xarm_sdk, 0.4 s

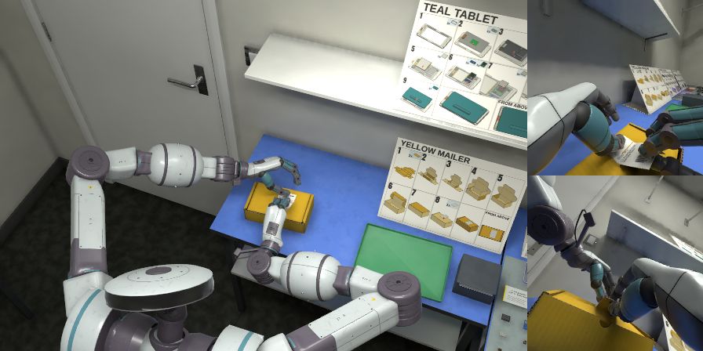R 740 -87 900, 87 4 -50, 50 -7 86, 0, tips 22 50 153, 30 66 154, 6 65 155. L 828 -91 898, -5 -70 -71, -79 46 -40, 31, tips 24 -33 153, 30 -85 154, 6 -85 155. Base. Camera -277 -493 2487, 56 25 -79, 34 -94 -6
right.set_servo_cartesian([739.7, -86.7, 900.1, 120.0, -4.6, 90.3])
right.set_gripper_position(0)
right.move_thumb(21.7, 49.9, 152.6)
right.move_index(29.8, 65.8, 153.7)
right.move_middle(5.7, 64.6, 154.5)
left.set_servo_cartesian([828.2, -91.1, 898.3, -150.3, -35.3, -138.5])
left.set_gripper_position(223)
left.move_thumb(23.5, -33.2, 152.8)
left.move_index(30.0, -84.5, 154.1)
left.move_middle(5.7, -85.1, 154.5)
base.move(0.0, 0.0, 0.0)

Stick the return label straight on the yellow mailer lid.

right.set_servo_cartesian([740.4, -86.5, 903.2, 120.0, -4.6, 90.3])
right.move_thumb(21.6, 50.4, 152.1)
right.move_index(29.8, 65.8, 153.2)
right.move_middle(5.7, 64.6, 154.0)
left.set_servo_cartesian([828.5, -91.4, 895.1, -150.3, -35.2, -138.5])
left.set_gripper_position(268)
left.move_thumb(18.4, -27.4, 153.7)
left.move_index(29.9, -84.6, 154.1)
base.move(0.1, 0.1, 0.0)
